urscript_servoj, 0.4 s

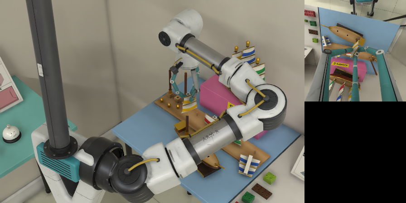R joints 120 41 -87 117 113 -100 21, 508 -118 249, 2 -3 -100, 55 84 -1, 14, tips 0 -14 199, 11 6 199, -12 7 199. Torso joints 279. Base. Camera -501 -653 1230, 62 43 -66, 53 -84 -4
servoj([2.0884, 0.7105, -1.5178, 2.0398, 1.9758, -1.7398, 0.3730])
rq_move(235)
set_thumb([0.000, -0.014, 0.199])
set_index([0.011, 0.006, 0.199])
set_middle([-0.012, 0.007, 0.199])
set_torso([0.279])
set_base([0.000, 0.000, 0.0000])

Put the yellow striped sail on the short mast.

servoj([2.0802, 0.7233, -1.5120, 2.0718, 1.9797, -1.7420, 0.3116])
rq_move(255)
set_thumb([0.000, -0.010, 0.198])
set_index([0.005, 0.003, 0.197])
set_middle([-0.005, 0.004, 0.197])
